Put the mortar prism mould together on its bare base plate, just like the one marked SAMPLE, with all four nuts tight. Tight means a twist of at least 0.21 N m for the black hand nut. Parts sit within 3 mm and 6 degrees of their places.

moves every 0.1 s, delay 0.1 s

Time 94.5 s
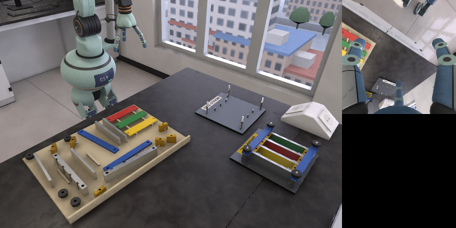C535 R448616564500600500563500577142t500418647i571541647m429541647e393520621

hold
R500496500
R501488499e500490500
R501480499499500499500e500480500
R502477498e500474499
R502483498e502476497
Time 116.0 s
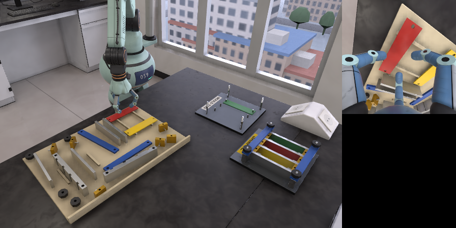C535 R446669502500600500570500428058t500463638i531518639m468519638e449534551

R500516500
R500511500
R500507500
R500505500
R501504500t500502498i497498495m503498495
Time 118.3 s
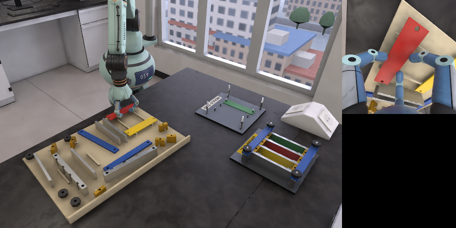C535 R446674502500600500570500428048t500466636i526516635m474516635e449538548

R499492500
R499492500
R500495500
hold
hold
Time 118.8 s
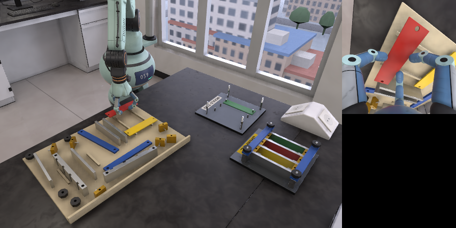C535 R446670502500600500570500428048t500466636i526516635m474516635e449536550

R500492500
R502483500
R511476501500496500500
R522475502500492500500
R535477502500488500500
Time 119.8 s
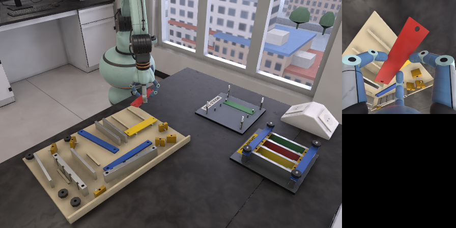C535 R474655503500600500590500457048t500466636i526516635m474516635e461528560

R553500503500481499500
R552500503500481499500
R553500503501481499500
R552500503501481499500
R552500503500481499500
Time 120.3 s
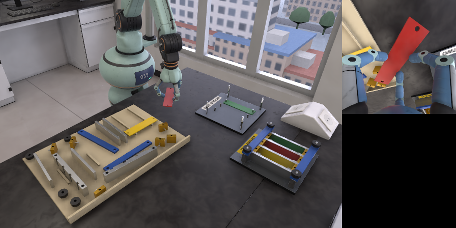C535 R503655505500600502600500493048t500466636i526516635m474516635e474532560

R552500503500481499500
R553500502500481498500
R552500502500481498500
R552500503500481499500
R552500503500481499500
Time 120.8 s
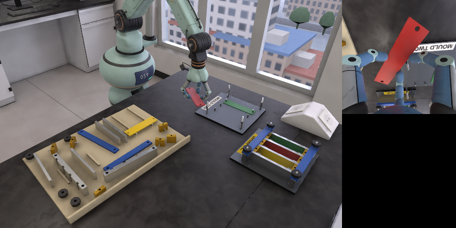C535 R532655506501600502596498529048t500466636i526516635m474516635e488540560

R553500503500481499500
R552501503501481499500
R552501503501481499500
R551502503500481499500
R550507503500482499500
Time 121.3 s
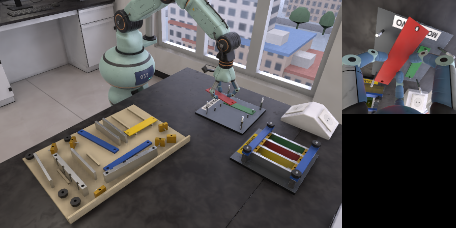C535 R561655508500600504579497561048t500466636i526516635m474516635e503554560

R545515502500484499500
R527526501500490499500
R509533500
R500529499
R499521500
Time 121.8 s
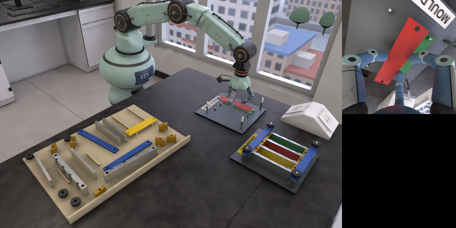C535 R576667508500600504565497576048t500466636i526516635m474516635e514575559

R500511500
hold
hold
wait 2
R500501500
R499502500
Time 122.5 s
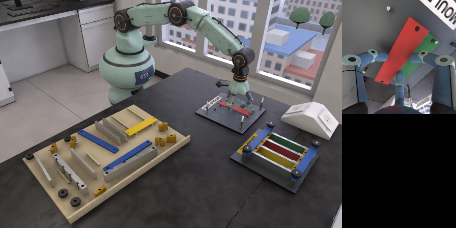C535 R576672508501600504566497575048t500466636i526516635m474516635e514578558

R499503500
R500502500
R500502500
R500503500
R500504500
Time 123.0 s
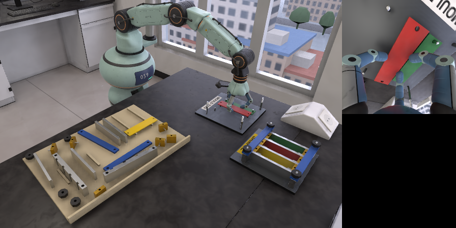C535 R576673508501600504566497575048t500466636i526516635m474516635e514578558

R500503500
hold
R500500500
hold
R500500500
hold
R500503500
R500505500
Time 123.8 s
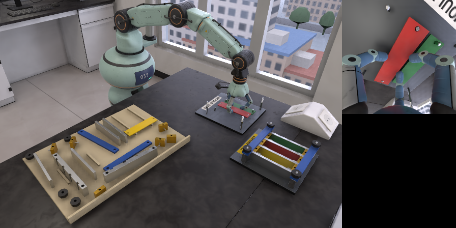C535 R576674508501600504566497575048t500466636i526516635m474516635e514579558

R500505500
R500503500
R500502500
hold
hold
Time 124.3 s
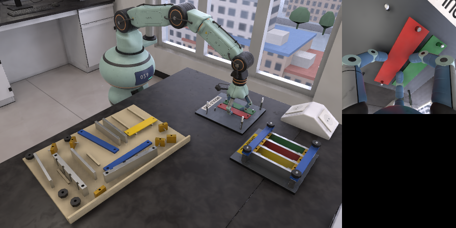C535 R576676508501600504566497575048t500466636i526516635m474516635e514580558

hold
Ri499498499m501498499
Rt500502499i502499501m498499501
R500499500t500499501i505501502m495501503
Rt500498502i506502503m494502504
Rt500497502i506502502m494502503
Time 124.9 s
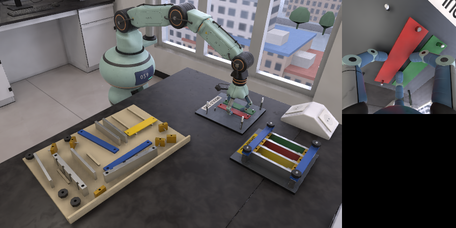C535 R576676508501600504566497575052t500465637i528517637m472517637e514580558

Rt500499500i503501501
hold
hold
hold
R500499500
R500498500t500500501m498502501
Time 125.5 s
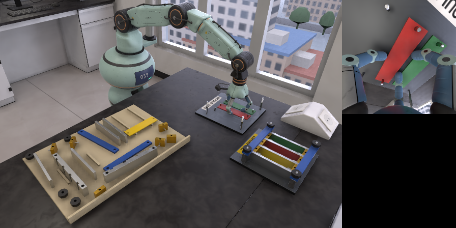C535 R576676508501600504566496575057t500464637i532518638m468518638e514580558

R501498500
R501498500t500499501m500500499
R500499500m501500499
hold
hold
R500491500
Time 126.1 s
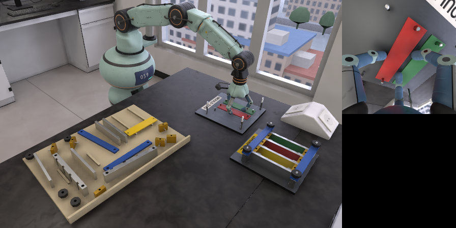C535 R576675508501600504566497575059t500463638i532518638m468519638e514580558

R500480500
R500468500
R497462500500501500500
R485463496500507500500
R471473491500513501500
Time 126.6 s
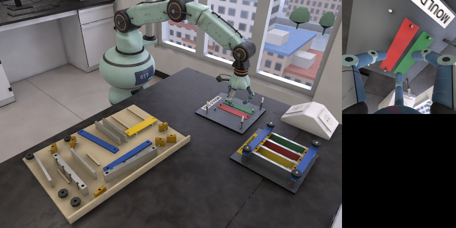C535 R576662508501600504566497575059t500463638i532518638m468519638e512572559

R459485488500518501500
R451494485500521500500
R449498485500523500500
R449499485500523501500
R450500485500522501500
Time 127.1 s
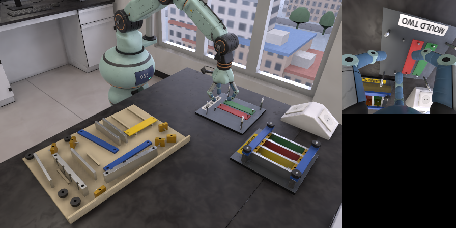C535 R553655502502600503588497548059t500463638i532518638m468519638e500554557

R449500485500522501500
R449499485500523501500
R449499485500523501500
R449500485500522502500
R450500485500522502500
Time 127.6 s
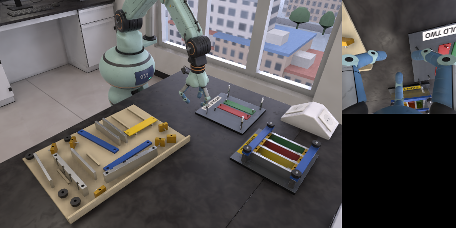C535 R525655494502600502600498506059t500463638i532518638m468519638e486545554

R450500485500522501500
R450500485499522501500
R449500486500523501500
R449501485500523501500
R450505485500522501500
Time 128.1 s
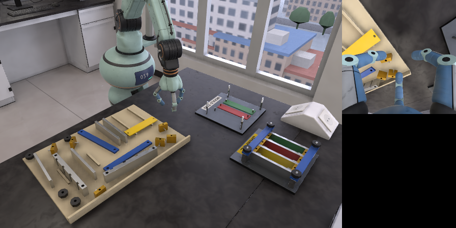C535 R497655486501600501593499464059t500463638i532518638m468519638e473541551

R452509486500521501500
R456515487500520501500
R463519489500517501500
R475520492500511501500
R487518496500505501500
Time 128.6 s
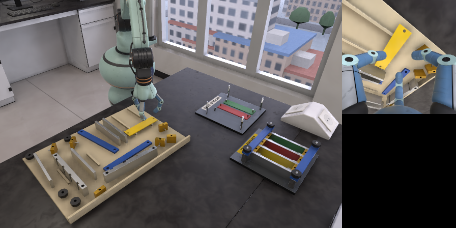C535 R472661479501600501573500431059t500463638i532518638m468519638e461544544

R495510499499502501500
R499503500
R501500501500500500500
hold
R500501500
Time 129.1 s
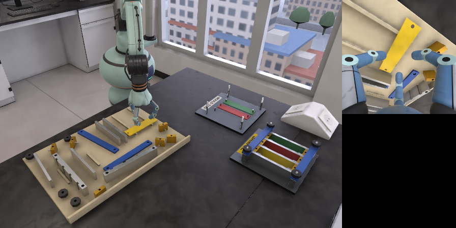C535 R469666478500600501569501428059t500463638i532518638m468519638e460547542

R500509500
R500517500
R501519499
R500516499
R500512501
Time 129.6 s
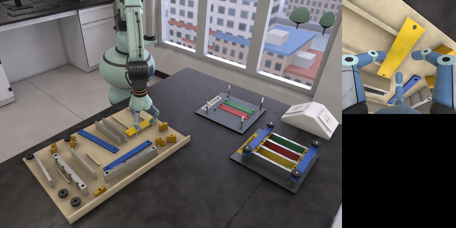C535 R469672477500600501569501428059t500463638i532518638m468519638e461550540

R500508501
R500505500
R500504500t500502498i496498495m504498495
R500503500t500504497i499499500m501499500
R500502500t500504499i496498499m504497499
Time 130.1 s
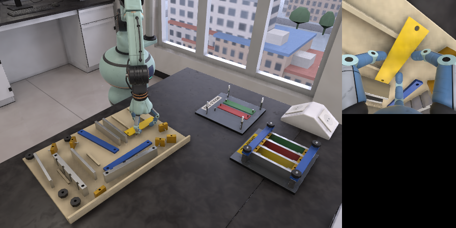C535 R469676478500600501569501428055t500464637i530517636m470518636e461553538

Rt500505499i495497499m505497499
R500501500i494497498
Rm504497498
Rt500504498i497497498m503497498
hold
Rt500505497i497497498m503497498
hold
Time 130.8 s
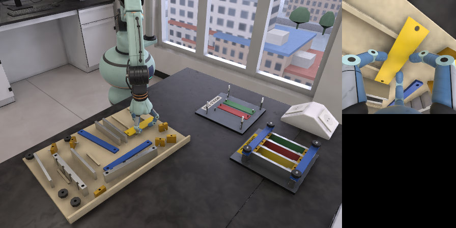C535 R469676478500600501569501428048t500465637i526516635m474517635e461553538

hold
R500499500
R500498500
R500497500
R500497500
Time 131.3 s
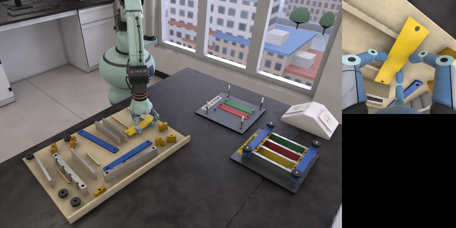C535 R469676478500600501569501428048t500466635i525516634m474517634e461553538

R500495500
R500493500
R500492500
R500491500
R500491500
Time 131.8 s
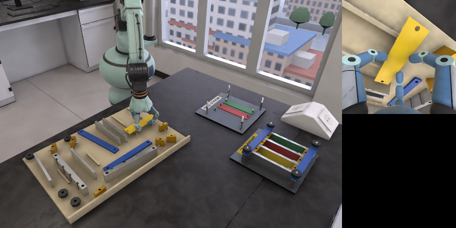C535 R469673478500600501569501428047t500466635i525516634m474517634e461551539

R500492500
hold
R500498500
hold
hold
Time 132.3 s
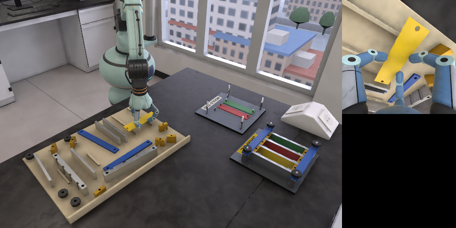C535 R469670478500600501569501428047t500466635i525516634m474517634e461549540

R500492500
R502483500500499500500
R512476503500494500500
R525474506500488500500
R538477508500482500500
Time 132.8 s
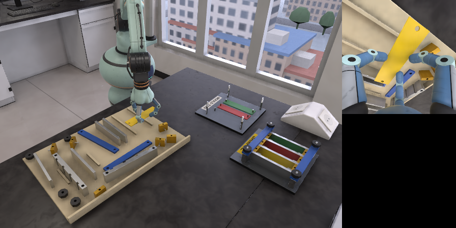C535 R473662479500600500574500433047t500466635i525516634m474517634e461545543

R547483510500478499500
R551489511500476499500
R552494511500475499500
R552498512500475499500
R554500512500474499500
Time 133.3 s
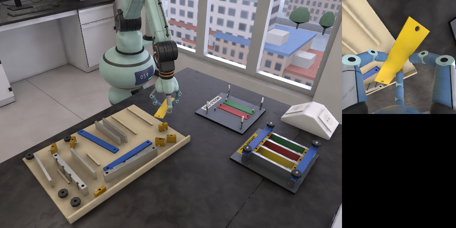C535 R499655484501600500595499470047t500466635i525516634m474517634e472542549

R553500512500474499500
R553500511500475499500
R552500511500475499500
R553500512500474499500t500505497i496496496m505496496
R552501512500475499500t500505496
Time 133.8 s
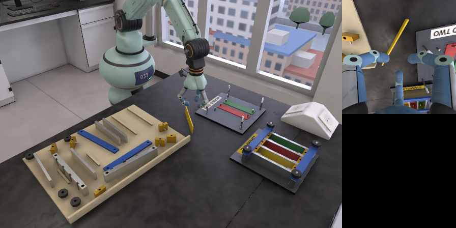C535 R528655490501600501598499519041t500470634i524514634m476514633e486547552

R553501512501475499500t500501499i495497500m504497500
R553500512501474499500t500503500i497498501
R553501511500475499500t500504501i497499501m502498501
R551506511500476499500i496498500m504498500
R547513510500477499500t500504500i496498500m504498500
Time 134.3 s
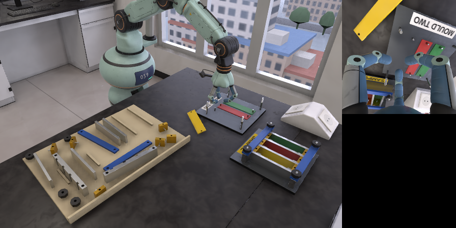C535 R557656497501600503578497562029t500476632i518511632m481511632e501559554

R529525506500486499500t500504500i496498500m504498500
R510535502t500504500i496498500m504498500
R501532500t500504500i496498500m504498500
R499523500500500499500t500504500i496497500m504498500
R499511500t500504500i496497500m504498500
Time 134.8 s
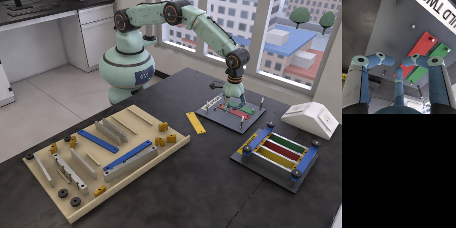C535 R568670499501600503566497575017t500481632i513508632m487508632e509576554

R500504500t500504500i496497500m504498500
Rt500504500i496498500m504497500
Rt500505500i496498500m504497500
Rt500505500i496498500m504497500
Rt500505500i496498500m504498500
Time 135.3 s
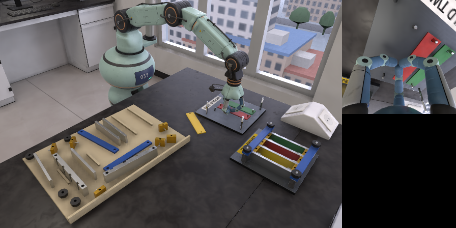C535 R568672499502600503566496575003t500488632i507504633m492504633e509577553

Rt500505500m504498500
R500494500t500505500
R500485500t500501499i497498498m503499498
R499474499500502500500t500497500i500500499m500501499
R497464499500505500500t500487503i511506503m489507503
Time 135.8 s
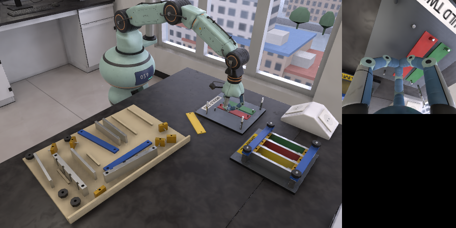C535 R568667499502600503566496575000t500492634i507504634m493504634e509575554

R493464499500516500500t500477506i522513505m478513505
R488475498500531500500t500479505i524514505m476514505
R485485496500540500500t500483503
R483490496501543501500i509505501
R483493496501543501500t500495500
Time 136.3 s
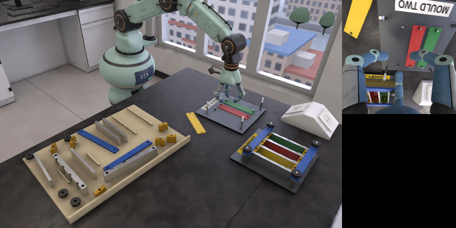C535 R562653498503600501594497534054t500465640i530517639m469518639e504563556

R483494496500543501500t500497500
R483495496500542501500t500499499
R484497497500542500500
R484498496500543500500t500501500
R483498496500543501500
